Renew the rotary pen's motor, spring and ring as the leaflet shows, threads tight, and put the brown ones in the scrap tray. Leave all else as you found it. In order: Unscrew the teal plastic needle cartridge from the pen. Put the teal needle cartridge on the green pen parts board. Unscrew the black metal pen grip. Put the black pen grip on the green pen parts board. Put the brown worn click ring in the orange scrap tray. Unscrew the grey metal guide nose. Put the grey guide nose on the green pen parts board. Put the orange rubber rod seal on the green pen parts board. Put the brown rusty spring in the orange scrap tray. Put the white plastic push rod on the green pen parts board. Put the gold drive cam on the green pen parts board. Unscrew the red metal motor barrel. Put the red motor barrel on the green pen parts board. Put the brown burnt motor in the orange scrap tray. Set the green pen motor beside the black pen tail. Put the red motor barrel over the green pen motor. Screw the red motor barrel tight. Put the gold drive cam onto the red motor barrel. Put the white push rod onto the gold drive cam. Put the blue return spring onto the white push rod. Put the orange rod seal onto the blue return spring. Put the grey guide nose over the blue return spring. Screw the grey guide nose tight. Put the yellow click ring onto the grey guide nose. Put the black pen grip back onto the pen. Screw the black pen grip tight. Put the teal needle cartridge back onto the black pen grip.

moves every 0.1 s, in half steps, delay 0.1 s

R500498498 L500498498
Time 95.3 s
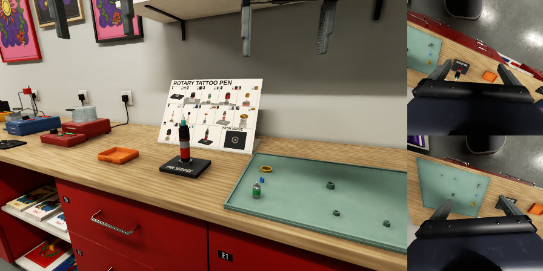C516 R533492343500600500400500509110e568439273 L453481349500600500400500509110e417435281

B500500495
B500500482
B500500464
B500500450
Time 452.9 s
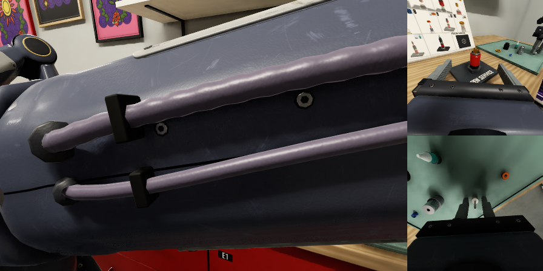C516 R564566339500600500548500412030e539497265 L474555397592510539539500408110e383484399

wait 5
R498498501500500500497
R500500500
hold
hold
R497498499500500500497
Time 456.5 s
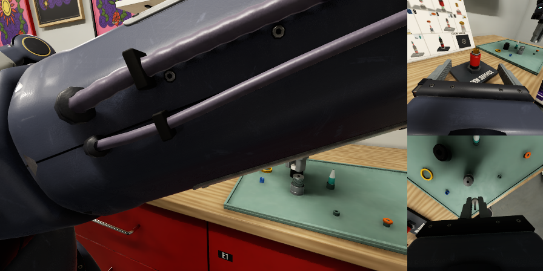C516 R543547355500600500548500412014e537486279 L474555397592510539539500408110e383484399

R426482555
R423482554e495496561
R425484553
R424486556
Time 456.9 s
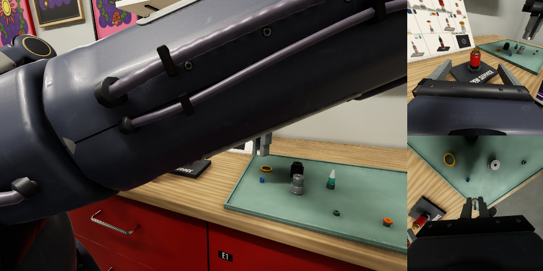C516 R528544367500600500548500412014e536485291 L474555397592510539539500408110e383484399

R426488555e488502570
R424488556
R425490553
R423492554e476504573
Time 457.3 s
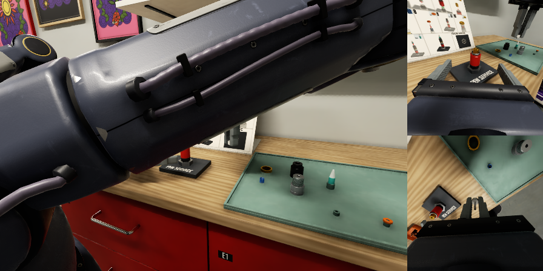C516 R512542379500600500548500412014e533484306 L474555397592510539539500408110e383484399

R425494553
R425496553
R426498551e466510569
R432502546
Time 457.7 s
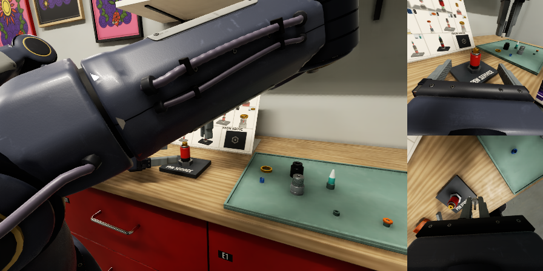C516 R496541391500600499548500412014e526485321 L474555397592510539539500408110e383484399

R441506540
R451506534
R461510527
R479514517
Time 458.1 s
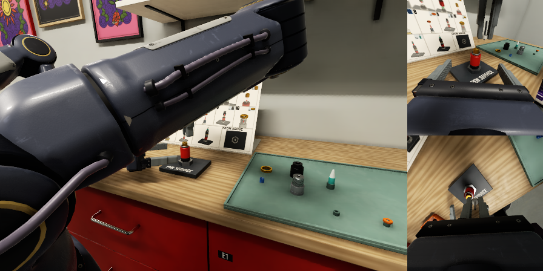C516 R485542399500600500548500412014e520487331 L474555397592510539539500408110e383484398

R493518505e500518511
hold
R499504498
hold
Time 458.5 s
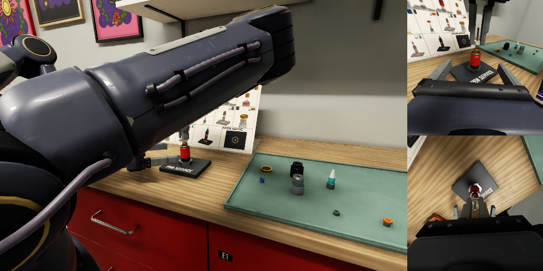C516 R483545401500600500548500412014e520489332 L474555397592510539539500408110e383484399

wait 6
R499500498
R502502499
R502504499
R500504500
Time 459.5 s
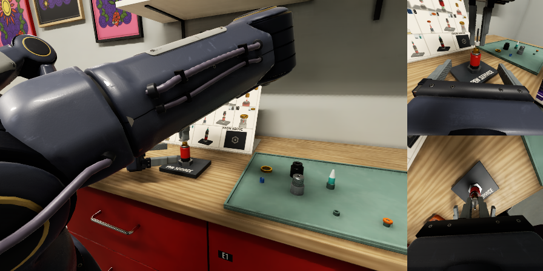C516 R483546401500600500548500412014e520489332 L474555397592510539539500408110e383484399

hold
R499500498
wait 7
R499500498
hold
R500502500
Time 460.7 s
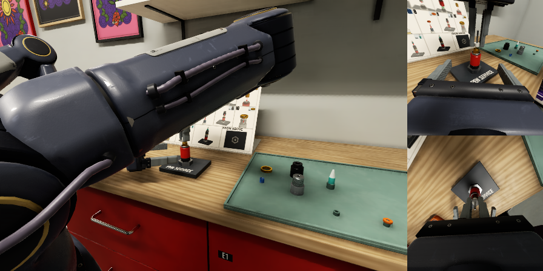C516 R483547401500600500548500412014e520490332 L474555397592510539539500408110e383484399

R500504500
R499504498
R499504498
R499502498
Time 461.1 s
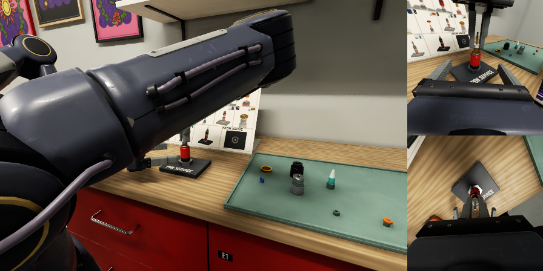C516 R484548401500600500548500412014e520490332 L474555397592510539539500408110e383484399

hold
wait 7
R497500499500500500514
hold
hold
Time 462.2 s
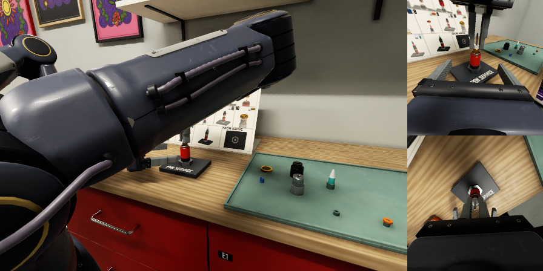C516 R483548402500600500548500412014e520490332 L474555397592510539539500408110e383484399

hold
hold
hold
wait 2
R498486496
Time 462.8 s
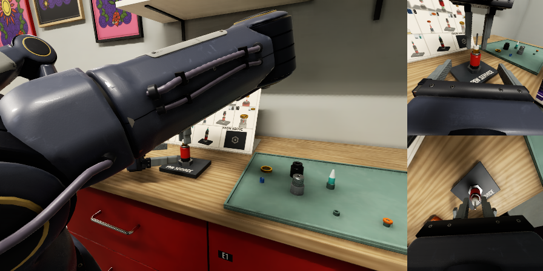C516 R483548402500600500548500412028e520490332 L474555397592510539539500408110e383484399

R498472496
R497456499
R501448497
R521454487e505484485
